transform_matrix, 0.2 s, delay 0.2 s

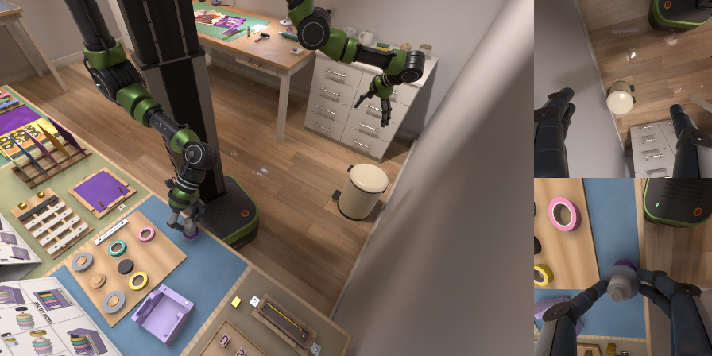R 428 -226 76, 3 -14 -99, -28 95 -14, 39, tips 0 -28 145, 12 27 146, -12 29 146. L 443 594 168, 0 0 -100, -100 0 0, 126, tips 0 75 145, 12 -74 147, -12 -74 147. Base. Camera 882 -278 761, -51 40 -76, 59 81 3
right matrix: -0.960 -0.277 0.034 0.428 -0.279 0.950 -0.136 -0.226 0.006 -0.140 -0.990 0.076; gripper: 0.039; thumb: 0.000 -0.028 0.145; index: 0.012 0.027 0.146; middle: -0.012 0.029 0.146
left matrix: 0.000 -1.000 -0.002 0.443 -1.000 0.000 -0.002 0.594 0.002 0.002 -1.000 0.168; gripper: 0.126; thumb: 0.000 0.075 0.145; index: 0.012 -0.074 0.147; middle: -0.012 -0.074 0.147
base: 0.000 0.000 0.000

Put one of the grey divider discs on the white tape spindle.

right matrix: -0.960 -0.278 0.034 0.428 -0.280 0.950 -0.136 -0.227 0.005 -0.140 -0.990 0.065; gripper: 0.024; thumb: 0.000 -0.016 0.142; index: 0.012 0.020 0.145; middle: -0.012 0.020 0.145
left matrix: 0.000 -1.000 -0.001 0.443 -1.000 0.000 -0.001 0.594 0.001 0.001 -1.000 0.169
